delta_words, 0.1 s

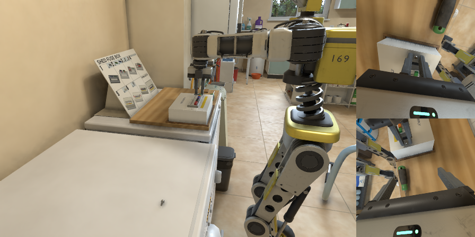R 121 301 1249, -16 77 -62, -97 0 25, 110. L 100 335 1110, -1 100 0, 97 1 -25, 18. Base. Camera 1277, 0 39 92, 100 1 0

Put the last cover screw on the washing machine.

R right 0 L close 4 B500500500
